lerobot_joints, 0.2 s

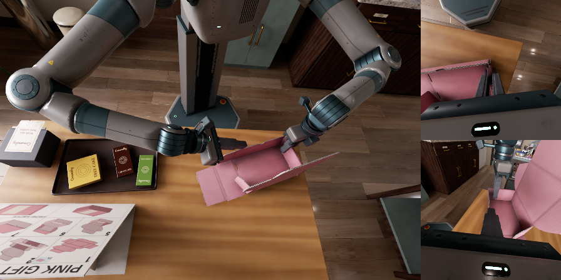R joints 51 64 -70 121 -70 32 -50, 509 -130 908, 17 87 -46, 98 -19 0, 0. L joints 72 24 -82 103 74 -95 73, 565 61 835, 0 0 -100, 7 100 0, 9. Torso joints 681. Base. Camera 683 -393 1482, -36 26 -90, 40 91 11
{"right_j1.pos": 50.9, "right_j2.pos": 63.8, "right_j3.pos": -69.7, "right_j4.pos": 120.9, "right_j5.pos": -69.7, "right_j6.pos": 32.1, "right_j7.pos": -49.6, "right_grip.pos": 0, "left_j1.pos": 72.2, "left_j2.pos": 23.7, "left_j3.pos": -81.6, "left_j4.pos": 102.9, "left_j5.pos": 74.0, "left_j6.pos": -94.7, "left_j7.pos": 73.2, "left_grip.pos": 7, "t1.pos": 680.8, "forward.pos": 0.0, "left.pos": 0.0, "turn_left.pos": 0.0}

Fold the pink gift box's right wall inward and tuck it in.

{"right_j1.pos": 47.6, "right_j2.pos": 68.2, "right_j3.pos": -66.8, "right_j4.pos": 119.9, "right_j5.pos": -61.4, "right_j6.pos": 38.3, "right_j7.pos": -60.6, "right_grip.pos": 0, "left_j1.pos": 71.8, "left_j2.pos": 23.5, "left_j3.pos": -81.8, "left_j4.pos": 102.4, "left_j5.pos": 74.1, "left_j6.pos": -94.4, "left_j7.pos": 72.8, "left_grip.pos": 1, "t1.pos": 680.4, "forward.pos": 0.0, "left.pos": 0.0, "turn_left.pos": 0.0}
